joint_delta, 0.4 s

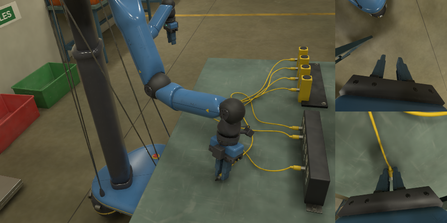R joints 50 15 86 -12 -101 90, 330 -586 815, -16 -12 -98, 60 -80 0, 14. L joints 56 0 113 0 -113 -32, 275 505 860, 0 1 -100, -41 91 1, 32. Torso joints 690. Base. Camera 173 -1266 1530, 1 83 -55, 99 -8 -10

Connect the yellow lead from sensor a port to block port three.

R501502509499488496486 B500500500
